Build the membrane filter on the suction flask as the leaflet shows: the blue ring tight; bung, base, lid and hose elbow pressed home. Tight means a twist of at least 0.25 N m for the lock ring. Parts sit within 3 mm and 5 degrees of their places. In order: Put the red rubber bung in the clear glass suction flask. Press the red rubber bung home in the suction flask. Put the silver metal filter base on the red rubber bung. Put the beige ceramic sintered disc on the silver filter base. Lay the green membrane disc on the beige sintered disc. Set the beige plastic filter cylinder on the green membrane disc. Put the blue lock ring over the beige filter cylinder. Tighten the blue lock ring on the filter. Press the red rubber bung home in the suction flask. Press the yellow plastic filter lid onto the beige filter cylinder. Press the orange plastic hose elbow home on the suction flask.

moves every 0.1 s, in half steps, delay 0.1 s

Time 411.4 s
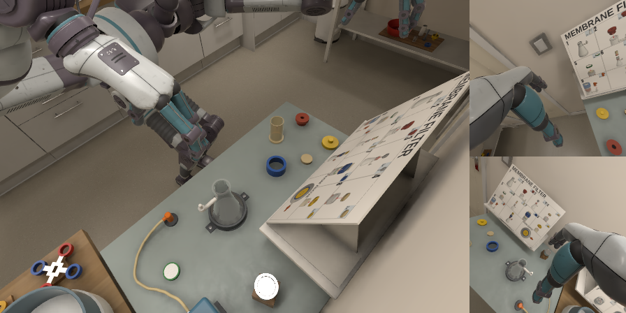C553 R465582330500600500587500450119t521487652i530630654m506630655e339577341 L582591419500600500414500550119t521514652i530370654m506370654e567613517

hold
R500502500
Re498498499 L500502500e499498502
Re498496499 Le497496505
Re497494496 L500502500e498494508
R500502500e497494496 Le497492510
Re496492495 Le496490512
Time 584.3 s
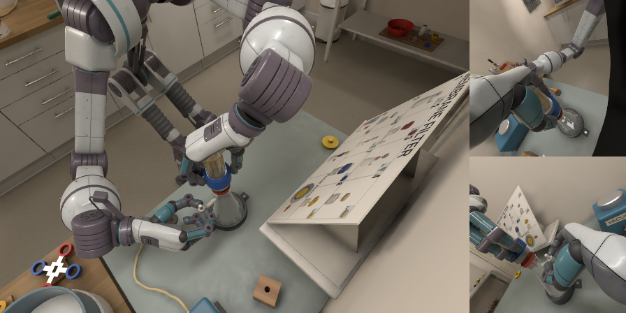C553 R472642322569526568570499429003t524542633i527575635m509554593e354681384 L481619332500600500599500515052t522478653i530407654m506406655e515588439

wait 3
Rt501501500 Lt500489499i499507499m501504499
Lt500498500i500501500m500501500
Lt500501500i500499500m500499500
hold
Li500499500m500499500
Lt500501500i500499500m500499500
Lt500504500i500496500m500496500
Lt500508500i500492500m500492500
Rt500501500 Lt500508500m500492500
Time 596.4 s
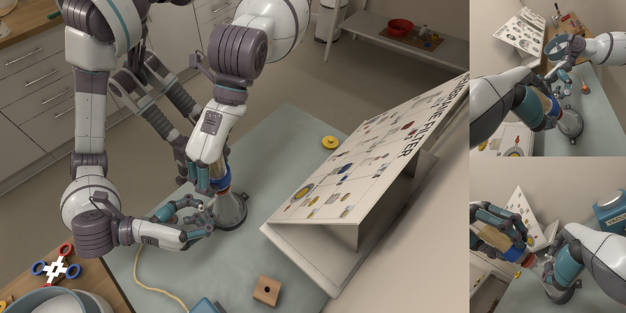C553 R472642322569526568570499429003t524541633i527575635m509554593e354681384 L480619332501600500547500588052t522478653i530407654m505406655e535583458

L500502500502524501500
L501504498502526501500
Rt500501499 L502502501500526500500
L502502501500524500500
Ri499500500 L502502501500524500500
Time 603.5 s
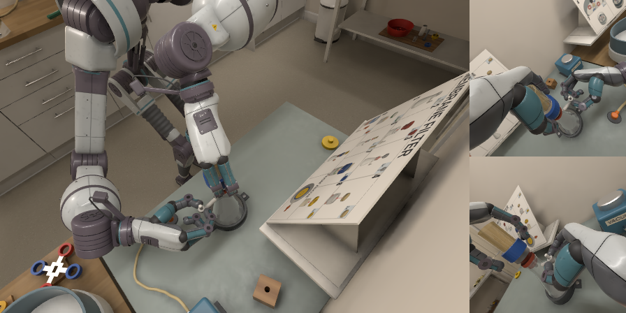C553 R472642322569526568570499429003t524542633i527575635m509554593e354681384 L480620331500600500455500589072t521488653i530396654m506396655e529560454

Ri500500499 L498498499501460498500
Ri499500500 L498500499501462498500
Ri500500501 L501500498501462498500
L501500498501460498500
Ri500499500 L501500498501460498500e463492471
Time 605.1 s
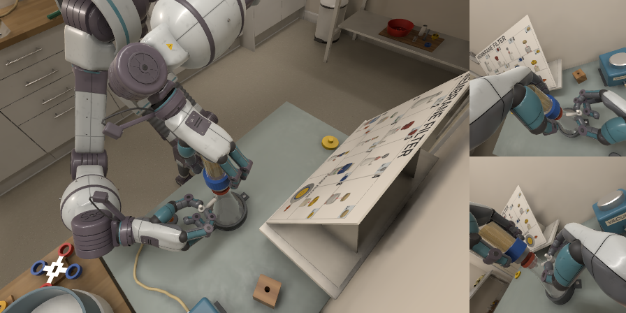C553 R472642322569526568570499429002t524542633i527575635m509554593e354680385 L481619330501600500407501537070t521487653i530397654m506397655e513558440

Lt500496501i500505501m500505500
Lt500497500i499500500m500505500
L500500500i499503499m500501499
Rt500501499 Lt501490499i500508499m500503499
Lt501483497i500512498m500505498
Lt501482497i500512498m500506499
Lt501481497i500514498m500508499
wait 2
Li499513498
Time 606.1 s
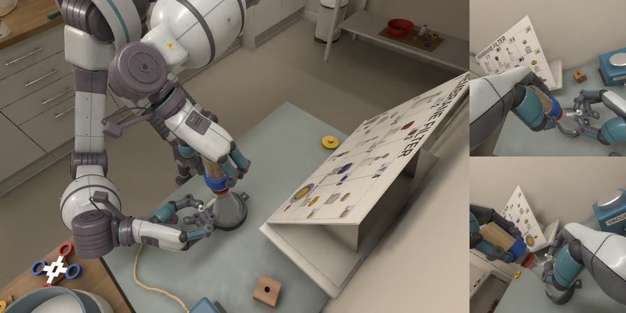C553 R472642322569526568570499429002t524542633i527575635m509554593e354680385 L481619330501600500407501537052t521478653i530406655m506406655e513558441

hold
L500500500500510500500t501483497i499512498
Ri500499500 L500502500500520500500
L499502502502524501500m501506498
L499504502501524503500i500511498
L497504501499526502500t500483497m500506499
L499502502499526502500i500512498m500506499
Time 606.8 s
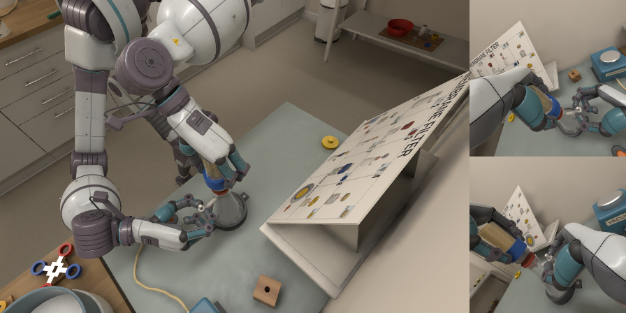C553 R472642322569526568570499429002t524542633i527575636m509554593e354680385 L481619330500600500415500552052t522478653i530406654m506406654e518559444

Ri500499499 L499502502500526500500t500482497i499513498m500507499
Rt501500500 L500502500500526500500
L500504500500524500500
L499504502499524502500
Rt500501500 L499502502499526502500
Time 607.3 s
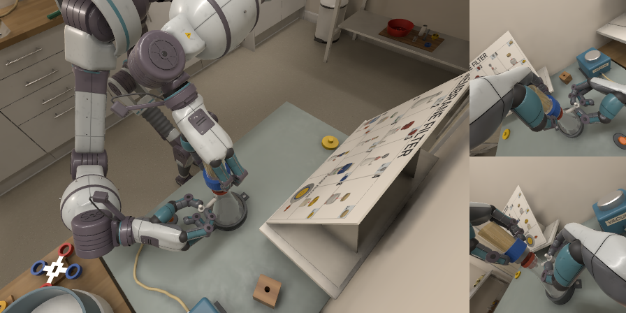C553 R472642322569526568570499429003t525542633i527575635m509554593e354680385 L480619330501600500427500568052t522478653i530406654m505406654e522560447

L500502500499526502500
L499502502502526501500
Rt499501500 L499502502502524501500
L499504502500524500500
L500502500499524502500t499483497i500512498m501506499
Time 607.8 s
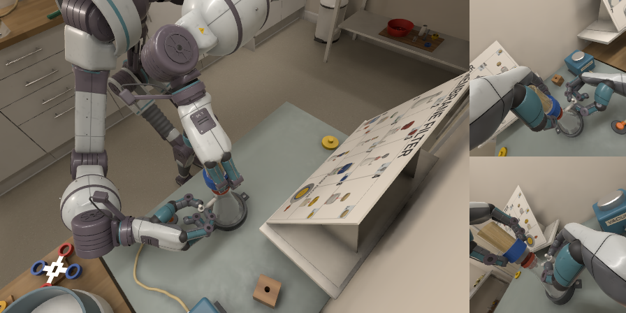C553 R472642322569526568570499429003t524541633i527575635m509554593e354680385 L480619331501600500443500582052t522478653i530406654m505406654e527562451

L499502502499526502500
Rt500501499 L500502500501526503500
L499502502500526500500
Ri500499500 L499504502500524500500
L499502502500524500500
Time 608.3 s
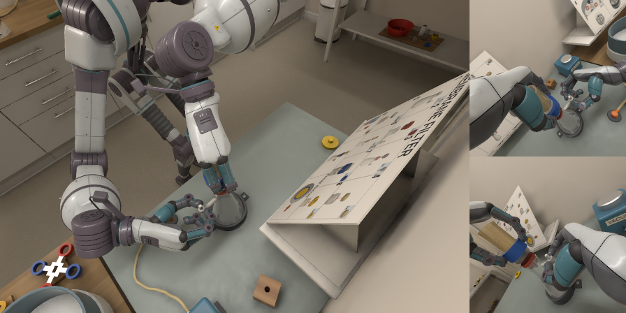C553 R472642322569526568570499429002t524542633i527575635m509554593e354680385 L480619331500600500462500593052t521478653i530406654m506405655e531565455

L500502500501526503500
Ri500500501 L500502500501526503500
Ri500500501 L502502501502526501500
Ri500499500 L499504502500524500500
Ri500500499 L499502502500524500500
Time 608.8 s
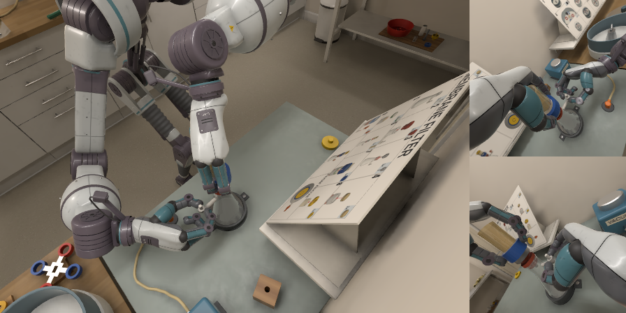C553 R472642322569526568570499429003t524542633i527575636m509554593e354680385 L480619331501600500486500599052t521478653i530406654m506405655e534569458

L502502501499524502500
L502502501502526501500
L502502501502526501500
L500504500502526501500
L500502500500524500500
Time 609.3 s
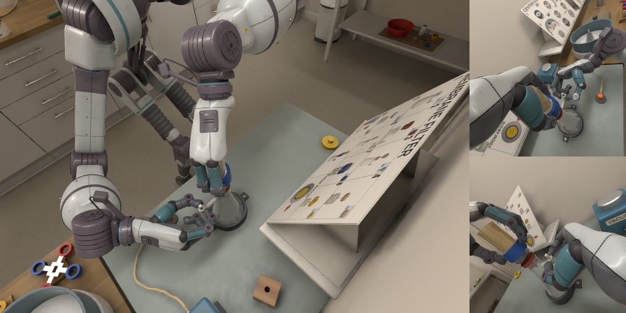C553 R472642322569526568570499429003t524542633i527575635m509554593e354680385 L480619331501600500505500600052t520478653i530406654m506405655e536573459

L500502500500524500500
L502502501502524501500
L502502501502526501500
Rt501501500 L500504500502526501500
L500502500500526500500
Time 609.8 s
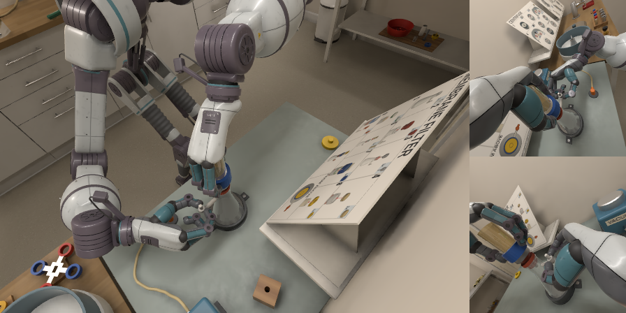C553 R472642322569526568570499429003t524542633i527575635m509554593e354680385 L480619332501600500526500596052t520478653i530406654m506405655e536577459

L500502500500524500500
L502502501500524500500t502483497
L502502501502524501500
L502504501502526501500
Ri500499500 L500502500502526501500
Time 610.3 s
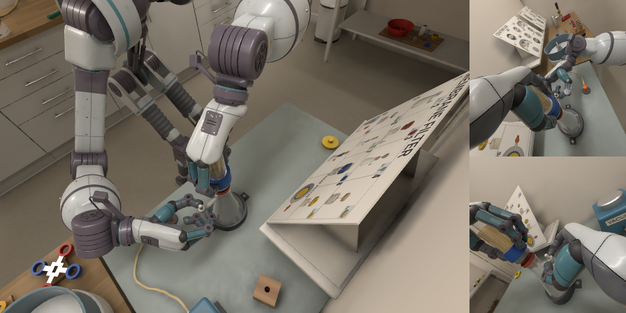C553 R472642322569526568570499429003t525542633i527575635m509554593e354680385 L480619332500600500548500588052t521478653i530406654m506405655e535583457

L500502500500526500500
Rt500502499 L500502500500524500500
L500502500502524501500t501482497m500507498
L500504500503524499500
L500502500502526501500
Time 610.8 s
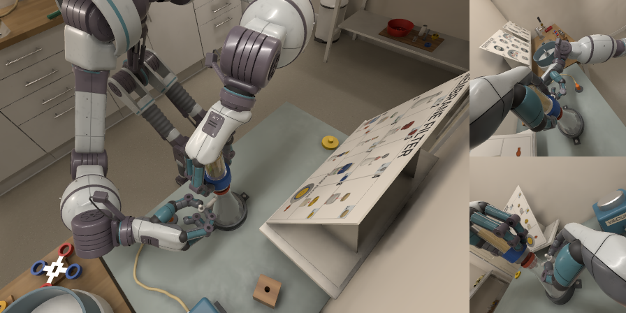C553 R472642322569526568570499429002t524542633i527575636m509554593e354680385 L481619332500600499564500576052t521478653i530406654m506406655e533586455

L502502501500526500500t501481497
L502502501500526500500
Ri500499499 L500502500501524498500
Rt499501500 L500502500501524498500
Ri500500499 L500502500500524500500
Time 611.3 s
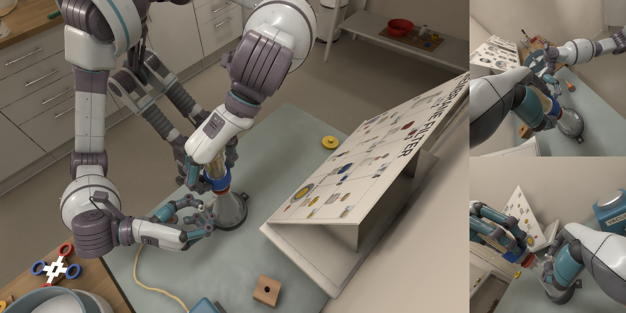C553 R472642322569526568570499429002t524542633i527575635m509554593e354680385 L481620332500600499580500560052t521478653i530406654m505406654e529589451

L502502501500526500500
L502504501502526501500
L500502500503526499500
Rt500501499i500499500 L500502500501524498500
L501502498501524498500
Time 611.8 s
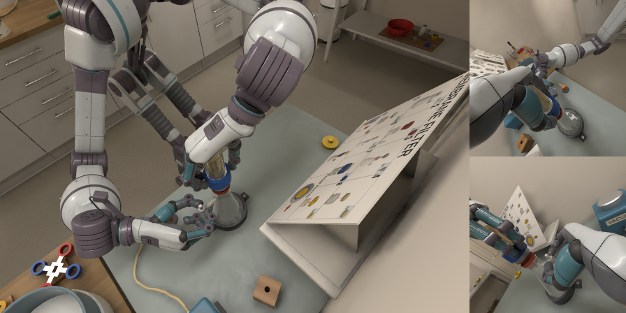C553 R472642322569526568570499429002t524542633i527575635m509554593e354680385 L481620332500600500591500542052t521478653i530406654m505406654e524590446

L500502500500524500500
Rt501501500 L500502500502526501500
L500502500501526498500
L501502498501524498500
Ri500499500
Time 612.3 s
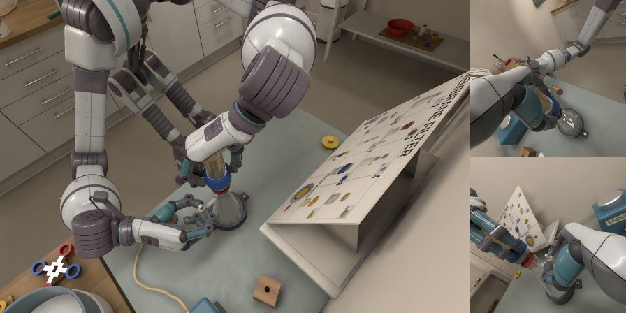C553 R472642322569526568570499429003t524542633i527575635m509554593e354680385 L481620332500600500598500521052t521478653i530406654m505406654e518588441

L500502500500506500500
hold
L500502500
hold
Rt500501499 Lt500490499i500506500m501503500
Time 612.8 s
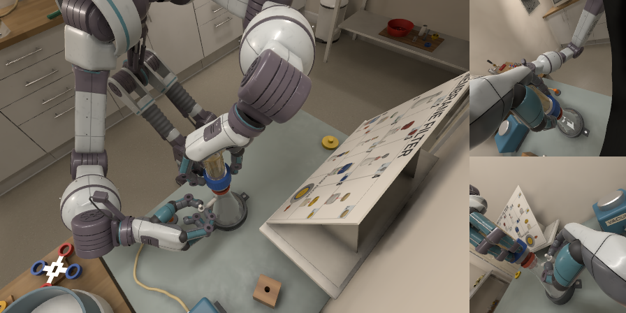C553 R472642322569526568570499429002t524542633i527575635m509554593e354680385 L481620332500600499599500514052t521478653i530406654m505406654e516588439

Lt500499500i500501500m500501500
Lt500501500i500499500m500499500
hold
Lt500501500i500499500m500499500
Li500499500m500499500
Ri500500501 Lt500505500i500495500m500495500
Lt500509500i500492500m500492500
Lt500507500
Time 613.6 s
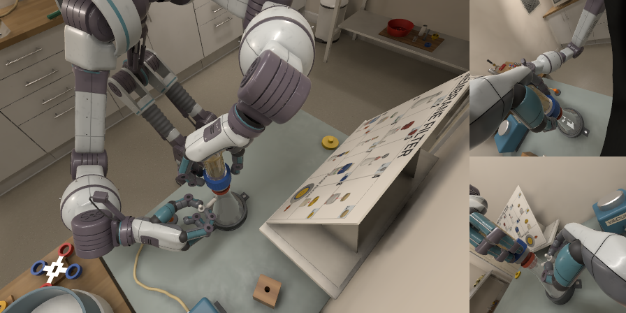C553 R472642322569526568570499429003t524542633i527575636m509554593e354680385 L481620332500600500599500514062t521483653i530402655m505401655e516588439

Ri500500499 Lt500503500
hold
Rt500502500 Lm501499500
hold
Ri500499500
Rt500501500
hold
Ri500499499
Rt500500499 L500500500500498500500
L500500500500484500500e522494514
L500500500500470500500e541484529
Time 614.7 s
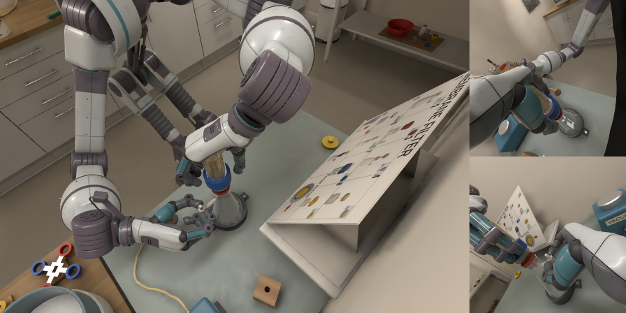C553 R472642322569526568570499429002t524542633i527575635m509554593e354680385 L481620332500600500598500518072t521488653i530397655m506396654e517588440

L501500503500462500500e552476539
L499498502499460502500e549470540
L497498501499460502500e544464540
Ri500499500 L497498501499460502500e541456538
Rt500501500 L497500501499460502500e536452538
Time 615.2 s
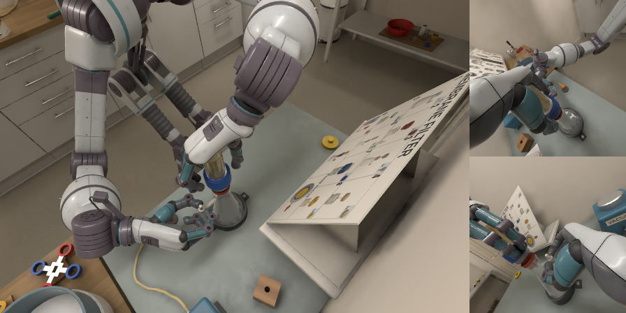C553 R472642322569526568570499429003t524542633i527575635m509554593e354680385 L481620332501600500589499546072t521488653i530397655m506396654e526581448

L500500500499460502500
L498498499499460502500
L500502500499460502500e523468528
L498500499498460499500
L500500500498460499500
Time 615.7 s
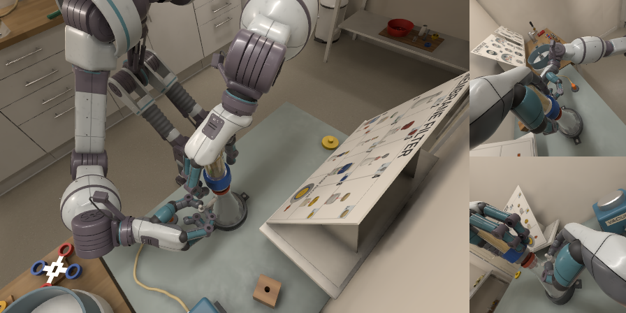C553 R472642322569526568570499429002t524542633i527575635m509554593e354680385 L481620332500600501568500574072t521488653i530397655m506396654e533572455

L498498499498462499500
L500498500499462502500
L500498500499460502500e504464514
L498500499500460500500e503478511
Ri500499499 L499500497498460499500e502488505
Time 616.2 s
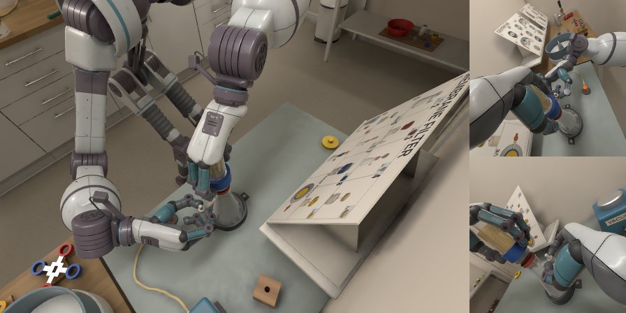C553 R472642322569526568570499429002t524542633i527575636m509554593e354680385 L480620332500600501535500594072t521488653i530397655m506396654e535561460

L499500497498462499500e502502501
L501502498500462500500e501508498
L499496497500460500500e497504496
L498500499500460500500
L498500499499460497500
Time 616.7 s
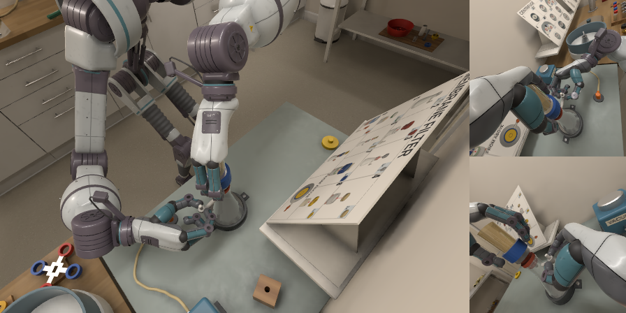C553 R472642322569526568570499429002t524542633i527575635m509554593e354680385 L481620331499600500505500600072t521488653i530397655m506396654e535561460

Ri500499500 L498496499499462497500e486484488
L497500501501462498500
L500500500500460500500
L501498498501460498500e483500482
L499500497501460498500e483516477
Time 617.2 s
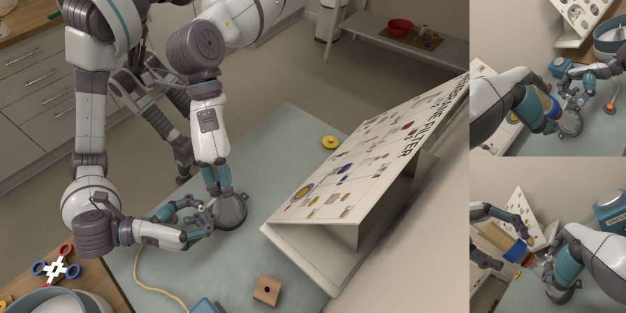C553 R472642322569526568570499429002t524542633i527575635m509554593e354681384 L481619331499600500471500596072t521488653i530397655m506396654e532558458

L499502497501462498500
L499500497501462498500
L498500499501462498500
L498502499501460498500
L501502498501460498500
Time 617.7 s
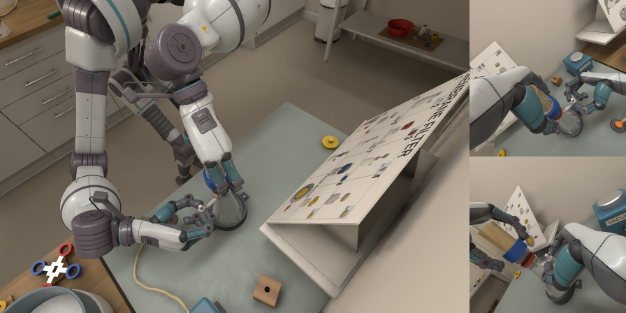C553 R472642322569526568570499429002t524542633i527575635m509554593e354681384 L480619331500600500438500578072t521488653i530397655m506396654e525558451

L499502497501460498500
L498500499501462498500
Rt500500501 L498500499500462500500e465490472
L498498499500460500500
L501498498501460498500
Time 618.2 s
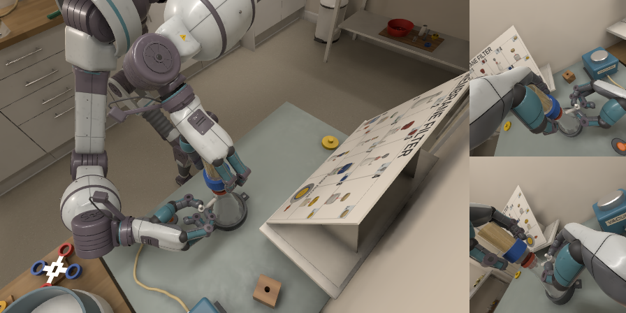C553 R472642322569526568570499429003t524541634i527575635m509554593e354681384 L480619330499600500417500556072t521488653i530397655m506396654e519557446

Rt500501500 L500502500501464498500
Rt500501499 L501502498501476498500
hold
hold
hold
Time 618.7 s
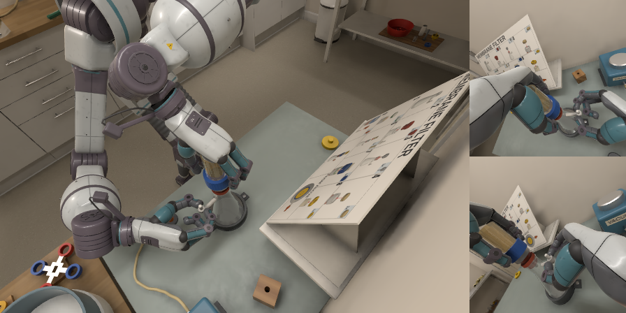C553 R472642322569526568570499429002t524542634i527575635m509554593e354680385 L480619330500600500407500537072t521488653i530397655m506396654e513557441

hold
L500500500t500496500i500504500m500503500
Lt500493500i500507500m500507500
Rt500501499i500499500 Lt500490500i500510500m500510500
Ri499500500 Lt500490500i500505500m500506500
Ri499500500 Lt500497500i500505500m500505500
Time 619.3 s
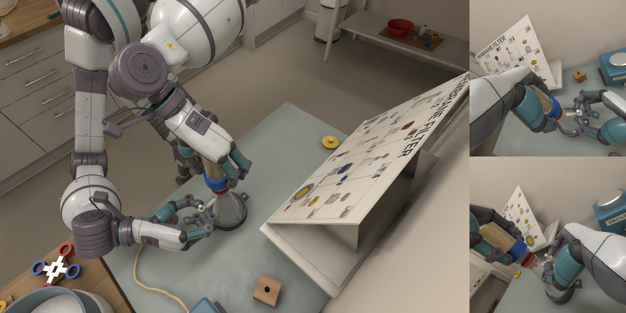C553 R472642322569526568570499429002t524542633i527575635m509554593e354680385 L481619330500600500407500537056t521480653i530405655m506404655e513557441

Ri500500499 Li499502500m500501500
Ri500500499 Lt501492499i499507499m500504499
Lt501484497i500511498m500505498
Lt501482497i500512498m500506498
Ri500499500 Lt501481497i500514498m500508499
Ri500499501
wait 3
Lt501483497i499512498m500506498
Lt501484497
Li499511498
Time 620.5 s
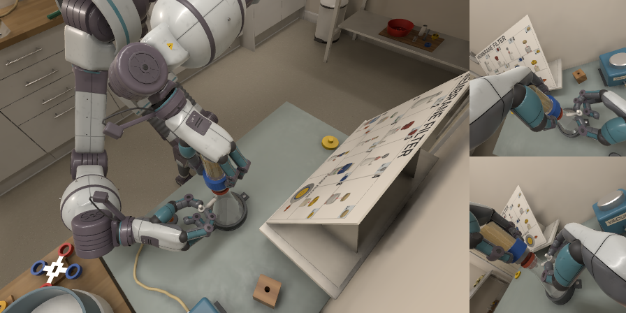C553 R472642322569526568570499429002t524542633i527575636m509554593e354680385 L481619330500600500407500537052t521478653i530407655m506406655e513557441

Ri500500499
Lt500483497i500512498
L500500500500502500500
L499502502500510500500
L499502502500518500500
L499504502500524500500
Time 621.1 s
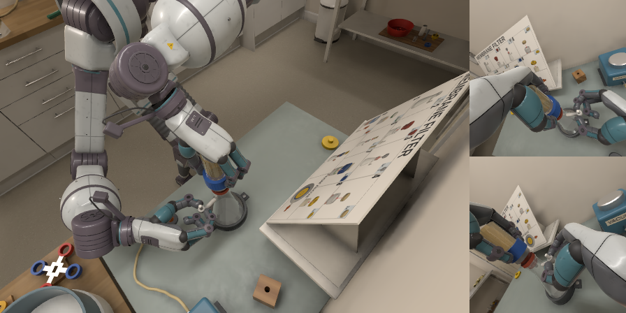C553 R472642322569526568570499429002t524542633i527575635m509554593e354680385 L481619330501600500408501539052t521478653i530407655m505406654e513557441

Ri500499500 L500504500502526501500
L497502501501526503500
L499502502499526502500t501482497i499513498m501507499
L499502502499526502500
L499502502500526500500
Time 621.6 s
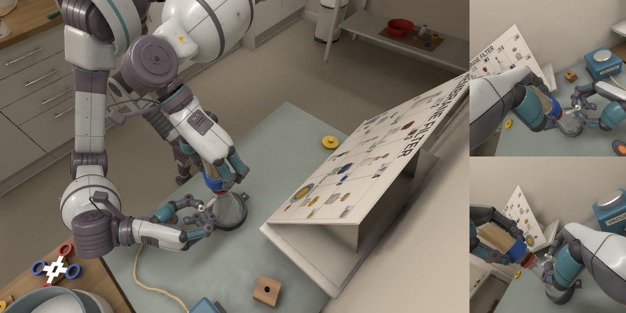C553 R472642322569526568570499429002t524542633i527575635m509554593e354680385 L481620330500600500418500558052t521478653i530407655m506406654e519558445

L499502502500524500500i500513498
L497502501500526500500t500482497
L497502501501526503500
L500502500501526503500
L499502502499524502500
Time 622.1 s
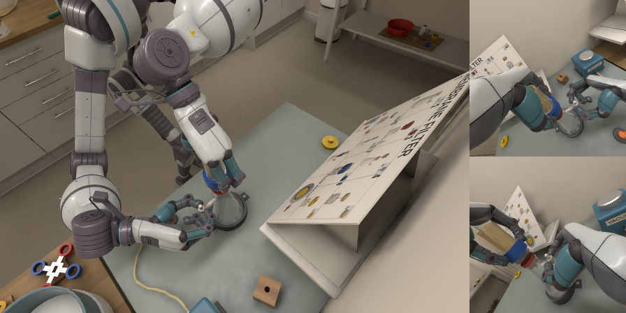C553 R472642322569526568570499429002t524542633i527575635m509554593e354680385 L480619331501600500433501574052t521478653i530407655m506406655e524560449

L499504502500524500500
Rt501500500 L499502502500526500500
L500502500502526501500t501483498i499512498
L499502502501526503500
L499502502501524503500
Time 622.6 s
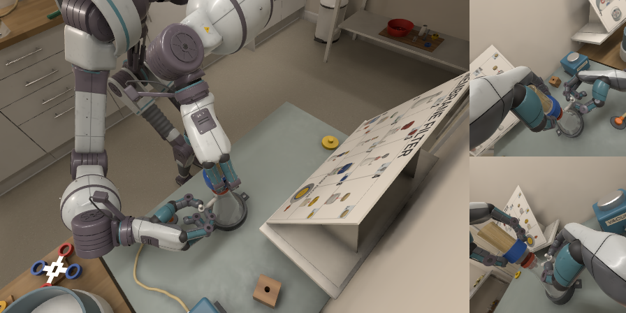C553 R472642322569526568570499429003t525541633i527575635m509554593e354680385 L480620331501600500451501587052t521478653i530407655m506406655e528562453

Rt500501500 L499502502499524502500t501484497
Rt499501500 L499502502500526500500i500511498
L499504502500526500500m500506498
L500502500502526501500t501484498
L500502500501524503500
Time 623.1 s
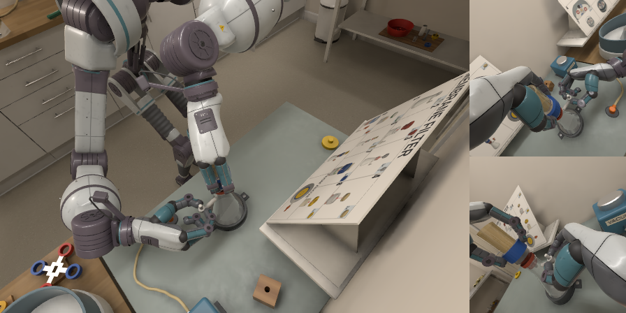C553 R472642322569526568570499429003t524541633i527575635m509554593e354680385 L480620331501600500471500596052t521478653i530407655m506406654e532566456

L500502500499524502500t502482497i499512498m500507499
L501502503500526500500
L501502503500526500500
Rt500501499 L500502500502526501500
L500502500502524501500t501482497
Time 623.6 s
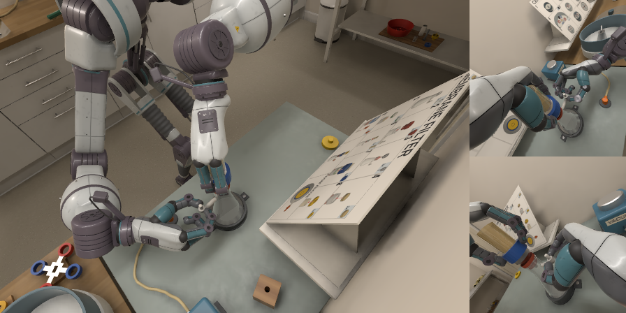C553 R472642322569526568570499429003t524541633i527575635m509554593e354680385 L480620331501600500492500600052t521478653i530407654m505406654e535570458

Ri500499499 L500502500500524500500
L501502503499524502500
L501502503499526502500
Ri500500499 L502504501502526501500
L500502500502526501500t501483497
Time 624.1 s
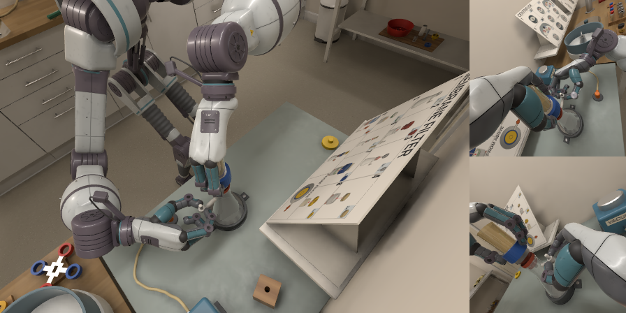C553 R472642322569526568570499429003t524541633i527575635m509554593e354680385 L480620332500600499514501599052t521478653i530407654m505406654e537574460

L500502500502524501500
Ri500499500 L499502502500524500500
L502504501500524500500
L502502501500526500500
Ri500499500 L500502500502526501500
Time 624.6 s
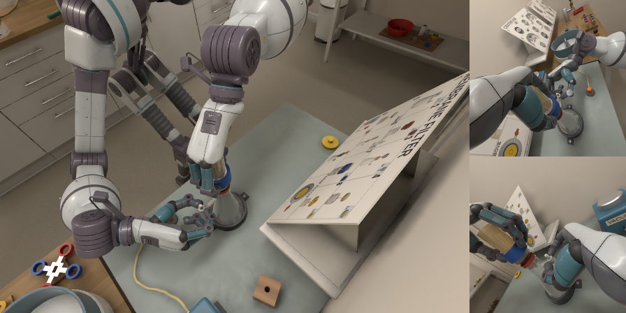C553 R472642322569526568570499429003t524541633i527575635m509554593e354680385 L480620332500600499537500593052t521478653i530407654m505406654e536580459

Rt500502500 L500504500502526501500
L500502500500524500500
L502502501500524500500
L502502501500524500500
Ri500500501 L502502501503526499500
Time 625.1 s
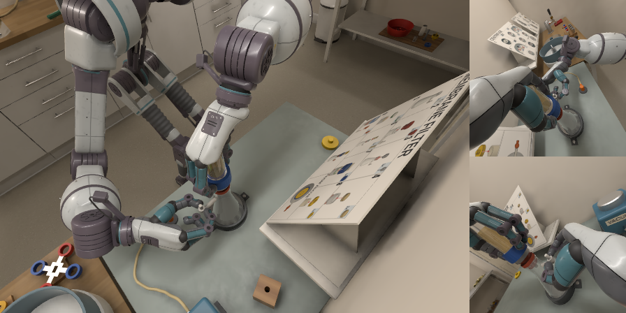C553 R472642322569526568570499429002t524542633i527575635m509554593e354680385 L480620332500600499554501584052t521478653i530407654m505406654e535584457

L500504500503526499500
Rt500501499i500499500 L500502500500526500500
L502502501500524500500
L502502501500524500500
L502502501503524499500
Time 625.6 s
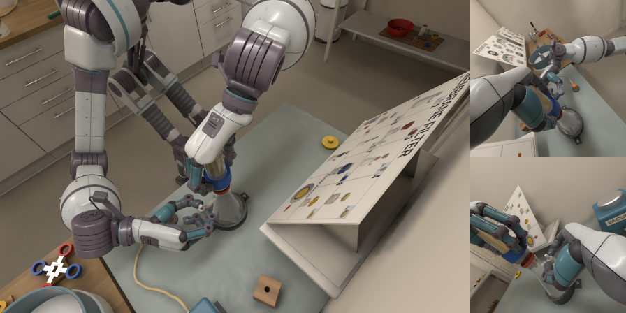C553 R472642322569526568570499429002t524542633i526575636m509554593e354680385 L481620332500600499573500569052t521479653i530407654m505406654e531588453

L500504500503526499500
Ri500499499 L503502499500526500500
L503502499500524500500
Rt501501499 L502502501501524498500t500483497
L500502500501524498500
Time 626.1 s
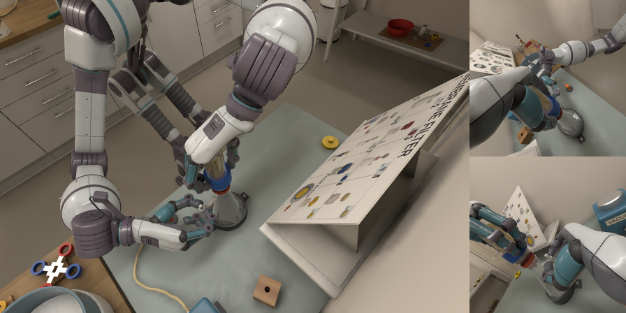C553 R472642322569526568570499429002t524542633i527575635m509554593e354680385 L481620332500600499585501553052t521478653i530407654m505406654e528589450

L501502498502526501500
L503504499502526501500
L503502499501524498500
L500502500501524498500
L500502500501526498500
